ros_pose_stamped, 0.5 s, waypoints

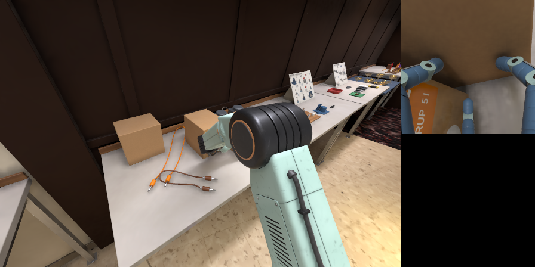R 580 -240 86, 40 -79 -47, -58 18 -79, 82, tips 0 -46 145, 43 26 147, -43 25 147. Base. Camera 62 177 564, 76 -34 -55, -41 -91 0
pose: {position: {x: 0.5798, y: -0.2397, z: 0.0857}, orientation: {x: -0.380, y: 0.768, z: -0.515, w: 0.003}}
gripper: {position: 0.0820}
thumb: {thumb_x: 0.0000, thumb_y: -0.0464, thumb_z: 0.1453}
index: {index_x: 0.0432, index_y: 0.0258, index_z: 0.1467}
middle: {middle_x: -0.0434, middle_y: 0.0252, middle_z: 0.1468}
base: {forward: 0.0000, left: 0.0000, turn_left: 0.000}

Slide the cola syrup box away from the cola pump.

pose: {position: {x: 0.5927, y: -0.3039, z: 0.0836}, orientation: {x: -0.368, y: 0.775, z: -0.513, w: -0.005}}
gripper: {position: 0.0884}
thumb: {thumb_x: 0.0000, thumb_y: -0.0559, thumb_z: 0.1478}
index: {index_x: 0.0437, index_y: 0.0256, index_z: 0.1469}
middle: {middle_x: -0.0433, middle_y: 0.0253, middle_z: 0.1467}
base: {forward: 0.0000, left: 0.0001, turn_left: -0.001}
